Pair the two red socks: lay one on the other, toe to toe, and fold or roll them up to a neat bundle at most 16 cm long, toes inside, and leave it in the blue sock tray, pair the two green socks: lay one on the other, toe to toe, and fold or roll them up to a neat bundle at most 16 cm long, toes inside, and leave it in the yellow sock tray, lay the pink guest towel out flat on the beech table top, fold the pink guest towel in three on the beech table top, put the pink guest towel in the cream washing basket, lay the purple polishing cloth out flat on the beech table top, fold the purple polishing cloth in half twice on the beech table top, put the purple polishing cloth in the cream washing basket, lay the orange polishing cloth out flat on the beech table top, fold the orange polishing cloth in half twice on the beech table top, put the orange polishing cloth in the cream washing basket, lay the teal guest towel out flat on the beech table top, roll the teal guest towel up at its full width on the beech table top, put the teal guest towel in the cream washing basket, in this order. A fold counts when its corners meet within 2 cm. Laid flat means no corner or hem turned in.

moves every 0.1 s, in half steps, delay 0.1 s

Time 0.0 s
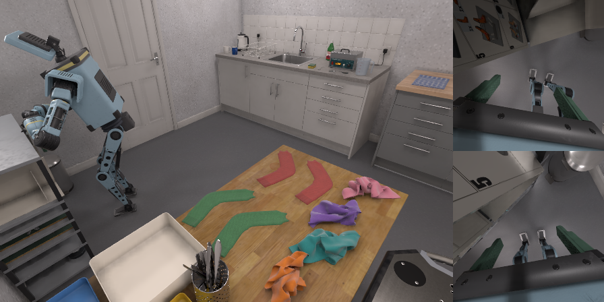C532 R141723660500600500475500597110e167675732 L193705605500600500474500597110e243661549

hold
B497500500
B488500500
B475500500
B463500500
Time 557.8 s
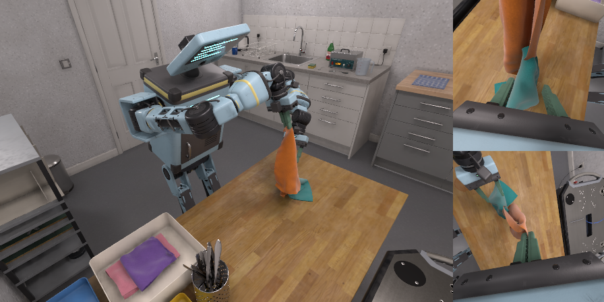C532 R557612462531594485565467432002e478585432 L572674494470579447418507557058e580606596

L497504498507504504500
hold
hold
L499510495498500499503
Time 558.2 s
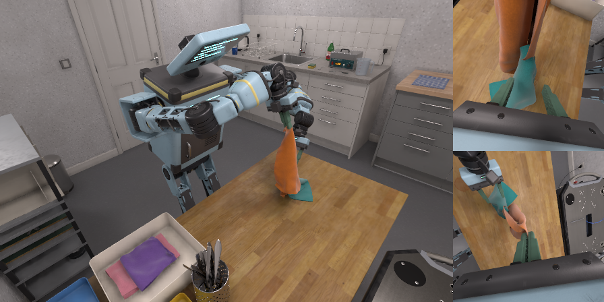C532 R557612462531594485565467432002e478585432 L571676493465581454420500560058e582606591

L495520488500500500496
L492528486
L490528485500500500494e505504480
L490526485
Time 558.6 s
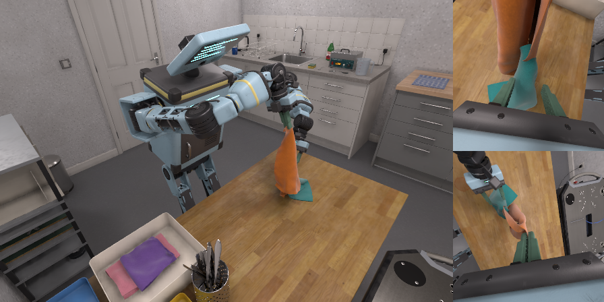C532 R557612462531594485565467432002e478585432 L570680491465581454420499560052e582608589

L492524486
L492528486
L492526486
L493516492
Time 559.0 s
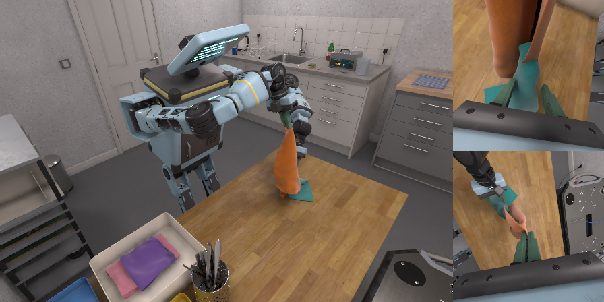C532 R557612462531594485565467432002e478585432 L568686487465581453420500560052e583610584

L498504496500500500503
L500500500
L500500500500498500460
L500500500500498500460
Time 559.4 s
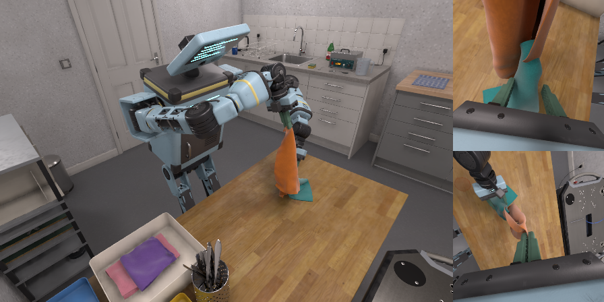C532 R557612462531594485565467432002e478585432 L567687487465581453420500560055e583611583

L500500500500500500460
L500500500500502500490
L500500500500500500491
L500500500500500500494
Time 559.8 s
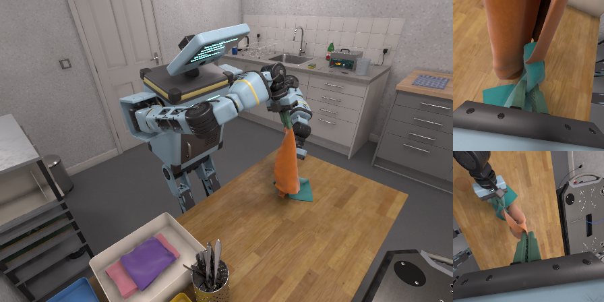C532 R557612462531594485565467432002e478585432 L567687487465581453420500560019e583611583

L500500500500500500490
L500500500500500500495
hold
hold
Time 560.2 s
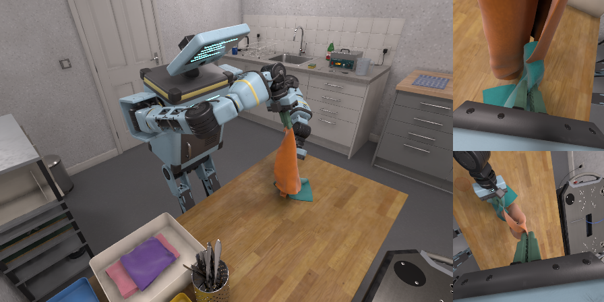C532 R557612462531594485565467432002e478585432 L567687487465581453420500560005e583611583

hold
hold
hold
hold
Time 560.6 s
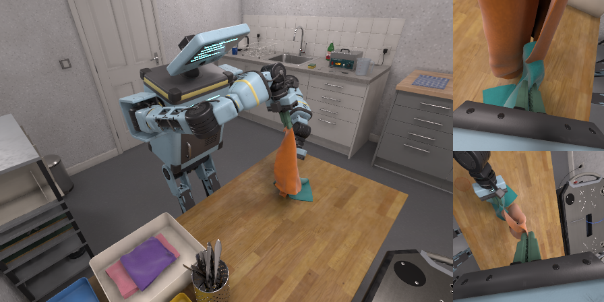C532 R557612462531594485565467432002e478585432 L567687487465581453420500560005e583611583

hold
hold
R485508494501500503500 L501500503503502495500
R470518485502500504500 L500502507507502492500
R459526479504500505500 L500504507508502493500
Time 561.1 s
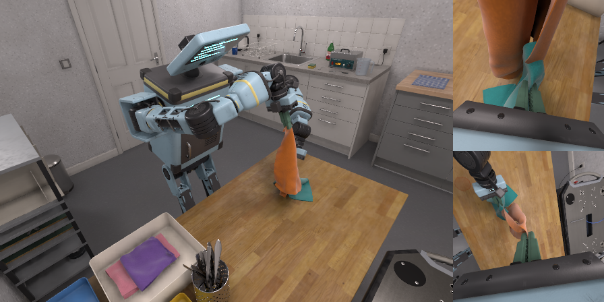C532 R557612462531594485565467432002e478585431 L567687487465581454420500560005e583610583

R456532477503500506500 L499504509509502492500
R453538477503500506500 L500504512509504492500
R450544478503500506500 L500504512509504492500
R449550480503500506500 L498504511508504493500
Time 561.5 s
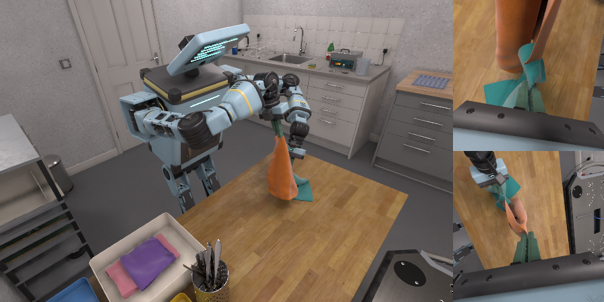C532 R547619457527595487567472431002e472591423 L567688489470587460421501562005e584608581

R448558479503500506500 L498504511508504493500
R448564479503500506500 L500506512509502492500e502486489
R449570480503500506500 L500504512509502492500
R452576484503500506500 L499504513509504492500
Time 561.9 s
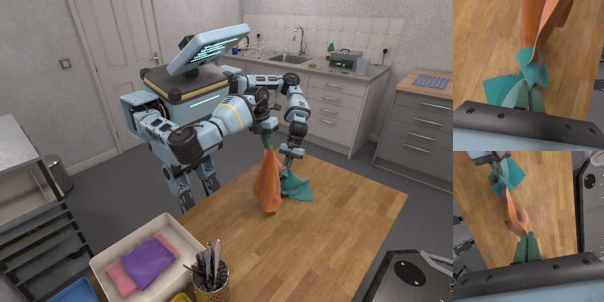C532 R536631453523597490568476430002e464599414 L567689492474591467423501564005e584607580

R454580487503500506500 L500506516508504493500
R459580490501500505500e465540480 L501506514508504493500
R463584492503500506500 L501506514509504492500
R466586494503500506500 L499506513509504492500
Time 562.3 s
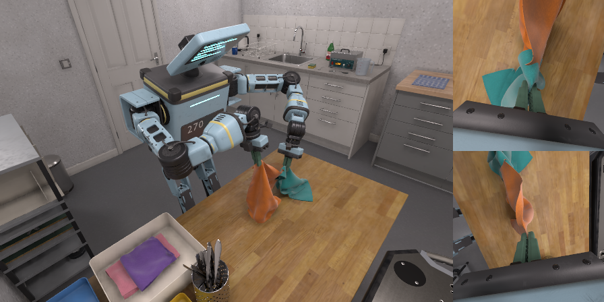C532 R527645450519598491569480430002e455609409 L567690494478593472424501565005e584605579

R471584495503500506500 L500504512509504492500
R474582497501500505500 L501504514511504493500
R479578500502500504500 L501504514508502493500
R485574503504500505500 L500504512508502493500
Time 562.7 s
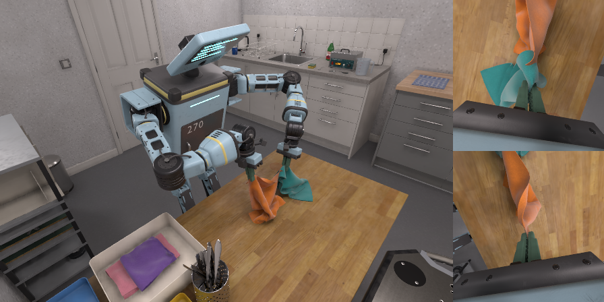C532 R520664449515599493569485429002e449619407 L567691497483596479426501567005e584604577

R487570502503500506500 L500504512509504492500
R490566501501498505500e494526506 L501504510509504492500
R492560502503500506500 L499504509508504493500
R496552502504500505500 L499504509508504493500
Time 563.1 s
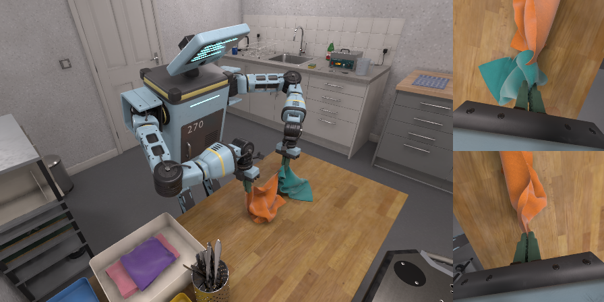C532 R517681449510599496570490430002e447626408 L568692500489599487427501569005e585603575

R497544501502500504500 L499504509508504493500
R497526501501500503500 L500502504506502494500
hold
hold
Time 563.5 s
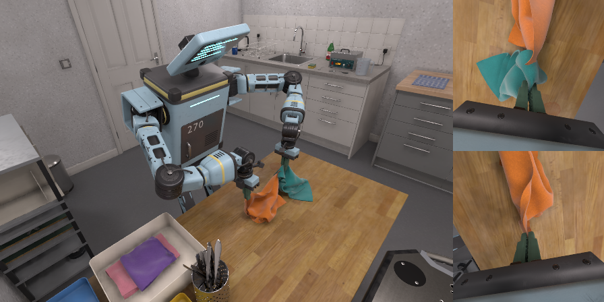C532 R516690449507600498570493429002e447630410 L568693501493599492429501570005e585603573

hold
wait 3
R499500497 L502500504
R496500495 L506500506
R494500494 L505500507502502501500
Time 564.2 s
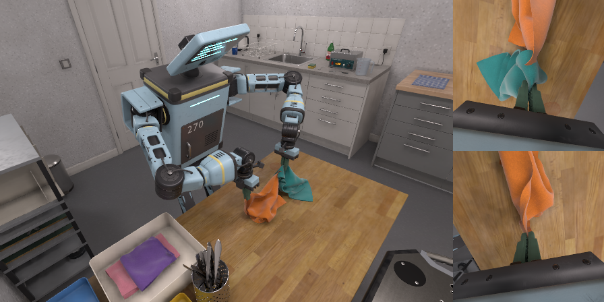C532 R516690449507600497570493429002e447630410 L568693502494600493428501570005e585603573

R492500493 L506500506
R492500493 L508500507
R492500493 L508498507e500492507
R492500493 L505498507
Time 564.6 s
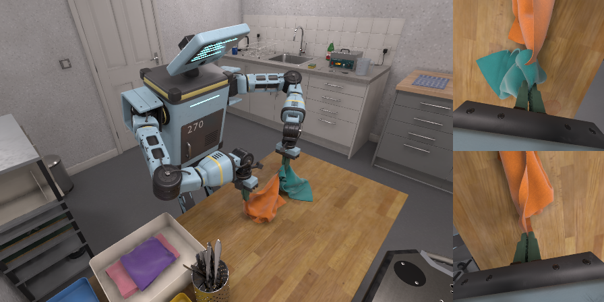C532 R514690448507600497570493429002e445630409 L569693503493600493429500570005e585603574

R492500493 L505500507
R494500494 L508500507
R494502494 L508500507
R492502493 L506500506
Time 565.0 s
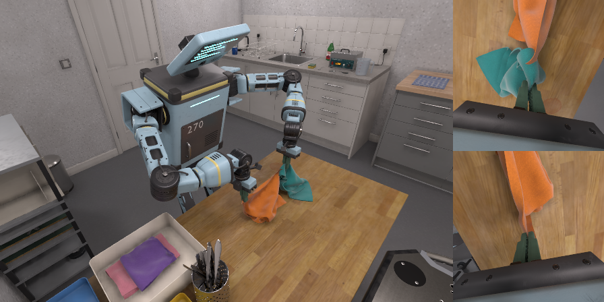C532 R513690446507600497570493429002e443630408 L571693505493600493429500570005e585602576

R492500493 L506500506
hold
hold
hold
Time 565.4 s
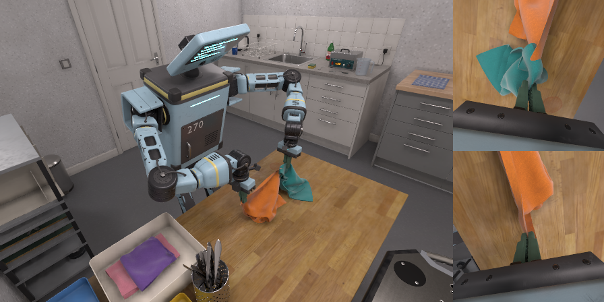C532 R511690445507600498570493429002e442630407 L572693506493600493429500570005e584602577

hold
hold
hold
L501498503
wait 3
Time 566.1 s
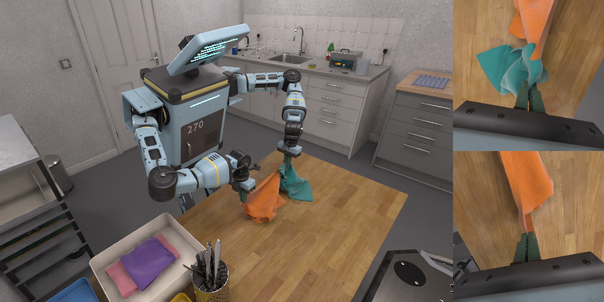C532 R512690445507600498570493429002e442630407 L572693506493600493429500570005e584602577

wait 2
R498500496 L502502501
R494500494 L502502504
R492500493 L506500506
R494500494 L506500506
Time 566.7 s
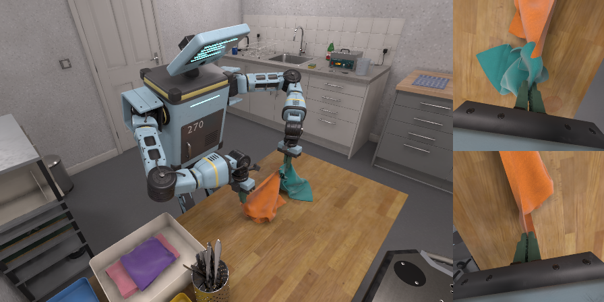C532 R511690445507600498570493429002e441630407 L572693506493600493429500570005e584602577

R494500494 L506500506
R492500493 L508500507
R492502491 L508500507
R492502491 L509500508
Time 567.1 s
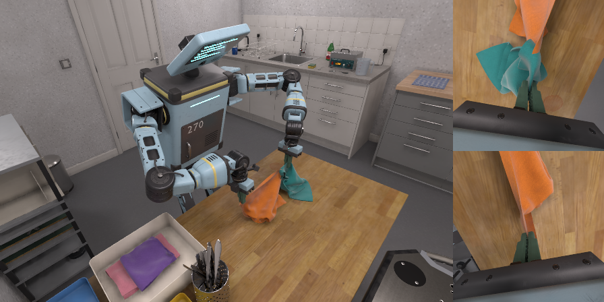C532 R510690444508600498571493429002e440630407 L573693507493599493429500570005e584602579

R492502491 L510500510
R490502490 L512500511
R489502487 L512500511
R487502486 L512502511
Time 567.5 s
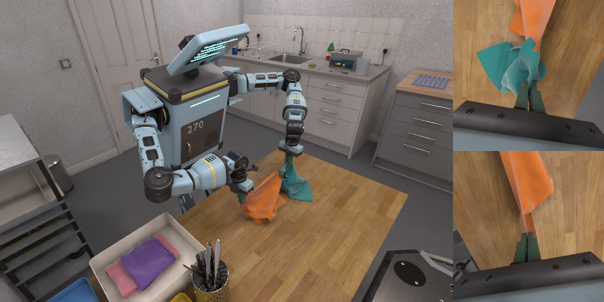C532 R510690444509600499571493430002e439630406 L574693508492599492429500571005e584602580

R487502486 L512502511
hold
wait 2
R488504484 L514502512
R487502483
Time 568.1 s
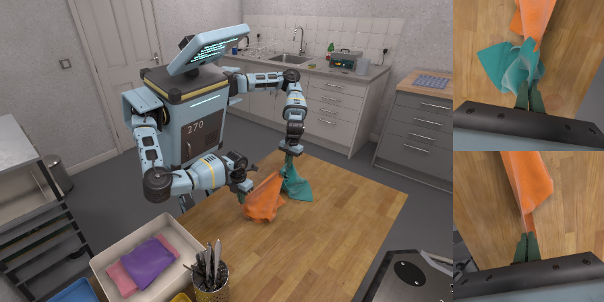C532 R510690443509600499571493430002e438630406 L574693508492599492429500571005e584602580

R485502482 L514500515
R485504482
R483504481 L516502516
hold
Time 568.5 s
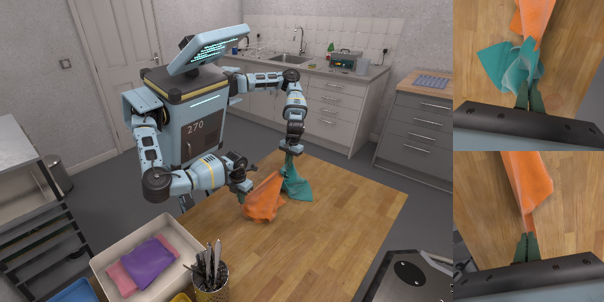C532 R509690443510600500571493430002e437630406 L574693508492599492429500571005e584602581

R483504481 L518502517
R481504480
L518504517
hold
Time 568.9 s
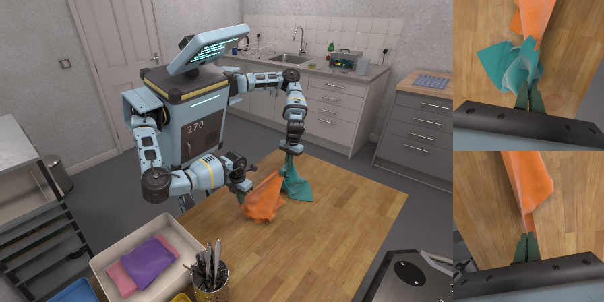C532 R509690443510599500571493430002e437630405 L574692508491599491429500571005e584602581

hold
hold
R490506485 L512502511
R493506492 L508502507
R498504496 L503502502
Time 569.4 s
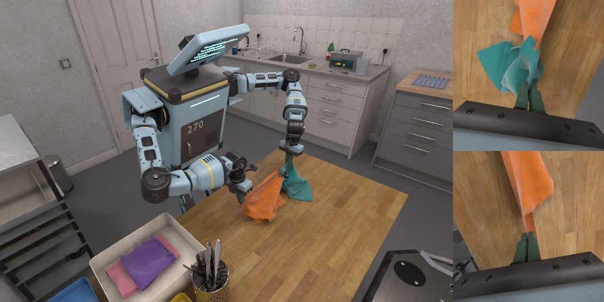C532 R509690443510600500571493430002e437630406 L574693508491599491429500571005e584602581

R501504498 L500502500
R506502501 L496500495
R509502505e516494505 L492500493
R511500509 L492500491
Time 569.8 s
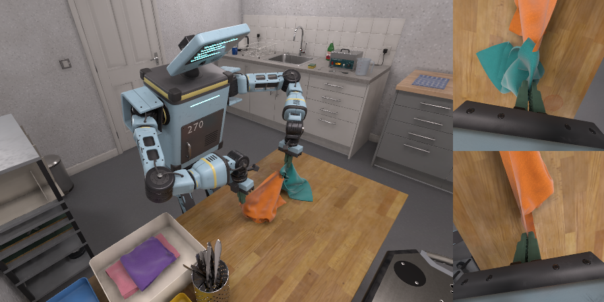C532 R510690444508600498570493429002e440630407 L573693507493599493429500571005e584602579

R512498511 L488500489500500500500
R509482508499500497500 L491498488495500504500
R506462501499500495500 L494496490492500507500e499498509
R504448498499500495500 L498496492489498507500
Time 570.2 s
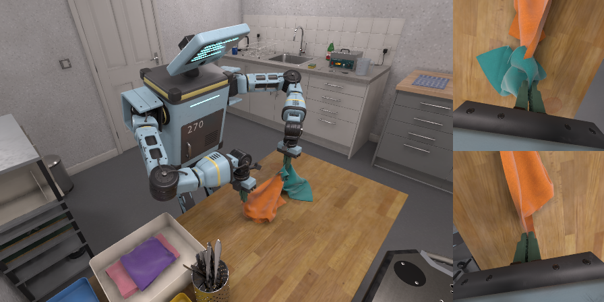C532 R512689446508600497570493429002e443629408 L571693505492599492429500570005e584603577

R503444499498500496500 L499496490489498507500
R509434501496500495500 L498496487490500510500
R513426501496500495500 L495494488490500510500
R518420501499500495500 L496494486491500508500
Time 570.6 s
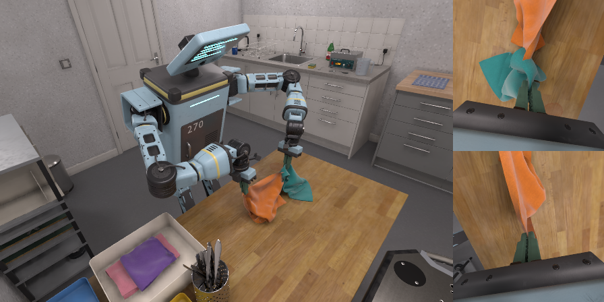C532 R514677446512599495570488430002e443624406 L571692503486598484428501570005e584603580

R521416503499500495500 L496492486491498508500
R525412505497500494500e527450502 L496492484488498509500
R530410508 L495492485488500509500
R532410512498500496500 L495494485491500508500
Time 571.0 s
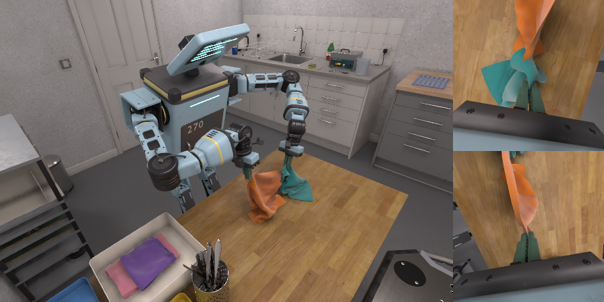C532 R518659446516598493569484430002e447615406 L570690500480595477428502569005e584604582

R536412514497500494500 L496492484491498508500
R539412516497500494500 L495492481489498507500
R543414518497500494500 L494494483489500507500
R546418524497500494500 L494494483490500510500
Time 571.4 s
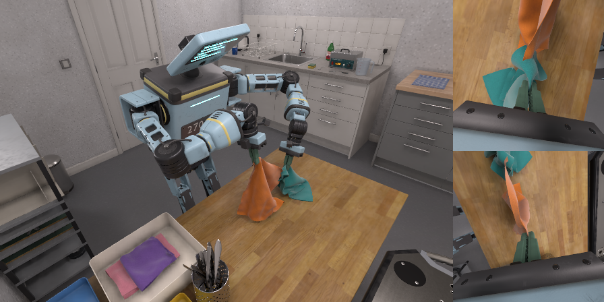C532 R524642449519598491569480430002e455604409 L569689496475592471427502569005e584606583

R551422527497500494500 L496492484490498510500
R552428530496500495500 L496494484491498508500
R552436530497500494500e543452541 L497494485489500507500e499502502
R551446532497500494500 L496492484489500507500
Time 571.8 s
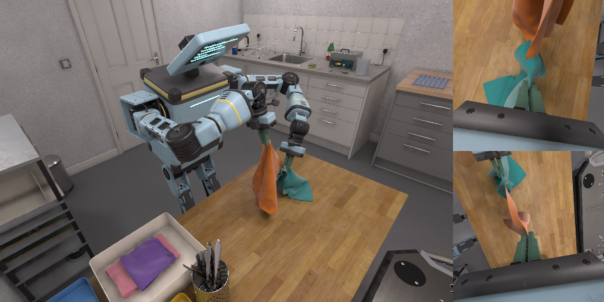C532 R536623455523597489568476431002e465594416 L567688492469587463427502568005e583607583

R548454532497500494500 L496492486489498507500
R546462531497500494500 L495496488491498508500
R546468529497500494500 L495496488490500510500
R541474526497500494500 L497496489490500510500
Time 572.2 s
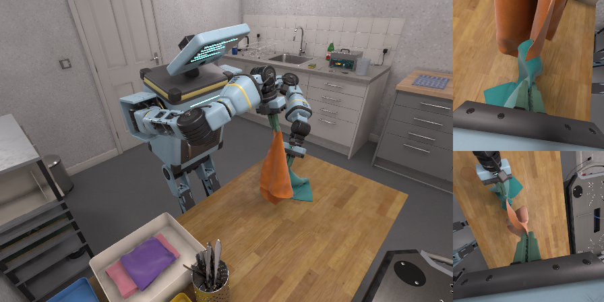C532 R546613462527595487567471431002e473586426 L566686489464582456426503567005e583609584

R533480523497500494500 L497498494491498508518
R520488514499500495500 L498498496
L500500500497500501500
hold
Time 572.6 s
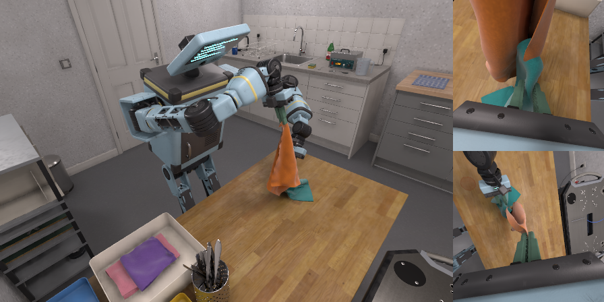C532 R553608466531594485566468432002e478583432 L566686488459577451426503567023e583611585

R498500499
hold
L500500500
hold
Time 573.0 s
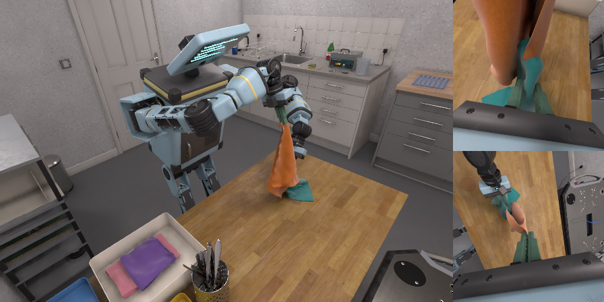C532 R553608466531594485565467432002e478583432 L566686488459577451426503567023e583611585

hold
hold
hold
hold
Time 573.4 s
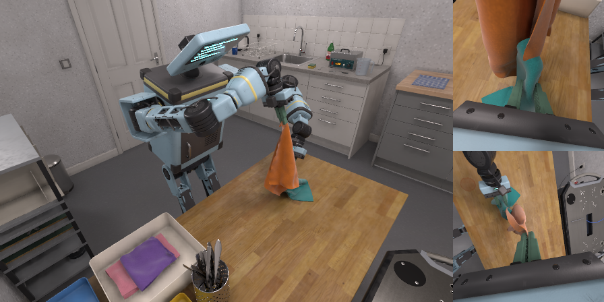C532 R553608466531594485565468432002e478583432 L566686488459577451426504567023e583611585

hold
hold
hold
hold
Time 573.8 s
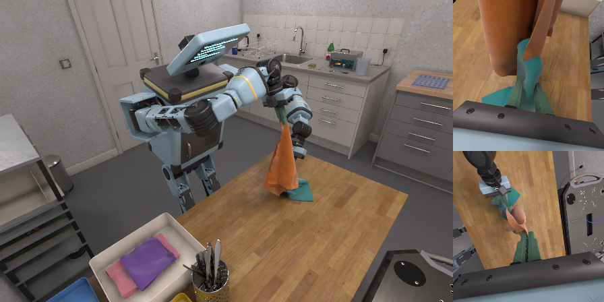C532 R553608466531594485565468432002e478583432 L566686488459577451426504567023e583611585

hold
hold
hold
hold
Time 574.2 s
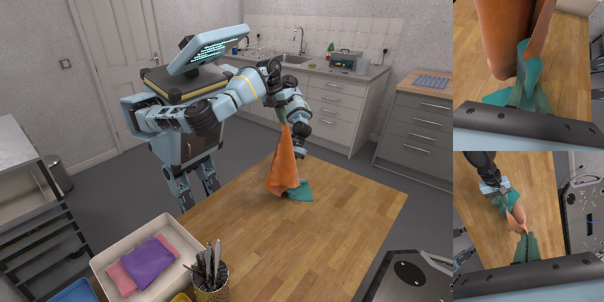C532 R553608466531594485565468432002e478583432 L566686488459577451426504567023e583611585

hold
hold
hold
hold
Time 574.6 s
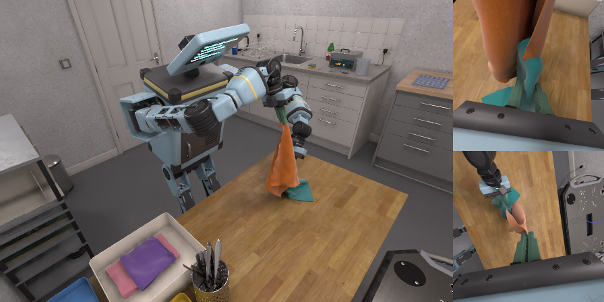C532 R553608466531594485565468432002e478583432 L566686488459577451426504567023e583611585

hold
hold
hold
hold
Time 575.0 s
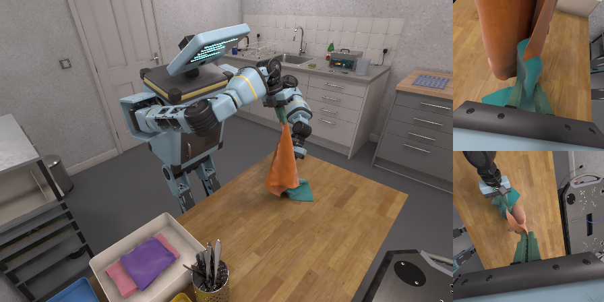C532 R553608466531594485565468432002e478583432 L566686488459577451426504567023e583611585

hold
hold
hold
hold
hold
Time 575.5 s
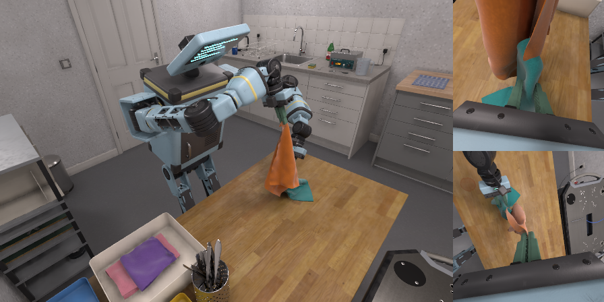C532 R553608466531594485565468432002e478583432 L566686488459577451426504567023e583611585

hold
hold
hold
hold
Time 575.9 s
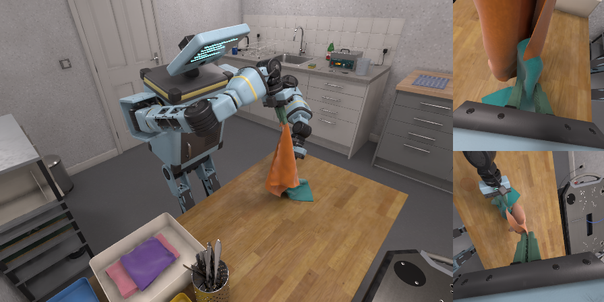C532 R553608466531594485565468432002e478583432 L566686488459577451426504567023e583611585

hold
hold
hold
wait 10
L500500500500500500522
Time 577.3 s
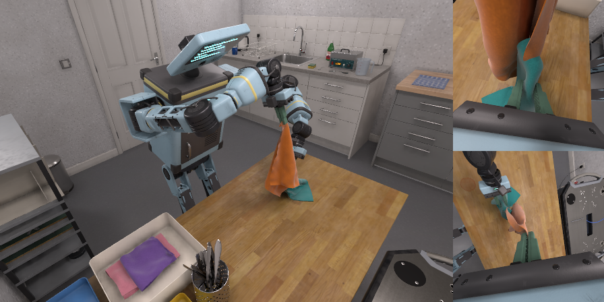C532 R553608466531594485565468432002e478583432 L566686488459577451426504567023e583611585

hold
hold
hold
L500498500499500502500
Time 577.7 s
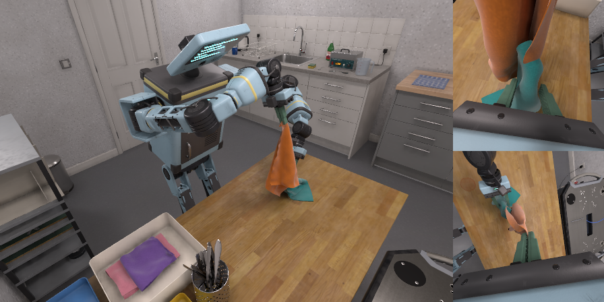C532 R553608466531594485565468432002e478583432 L566686488459577451426504567045e583611585

L506486506494500506500
L511472513487500511504
L512466516483500513500
L510466515483500513500
